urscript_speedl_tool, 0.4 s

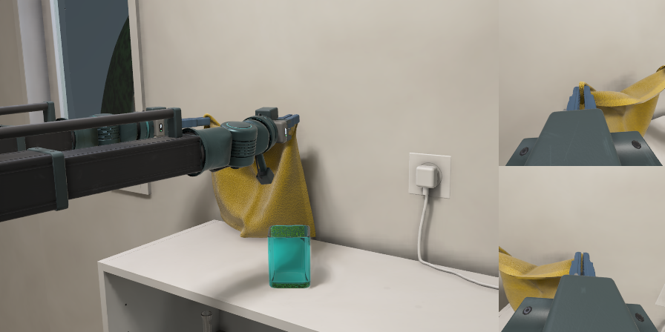R 82 136 1184, 45 -6 89, 89 0 -45, 3. L -113 153 1343, 82 1 57, 57 -1 -82, 8. Camera 1362, -1 19 98, 100 3 0

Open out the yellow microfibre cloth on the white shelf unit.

speedl(in_tool([0.042, 0.026, 0.087, 0.00, 0.21, 0.00]), a=5) # right
rq_move(255) # right
speedl(in_tool([0.048, -0.027, 0.084, 0.01, 0.21, -0.01]), a=5) # left
rq_move(255) # left
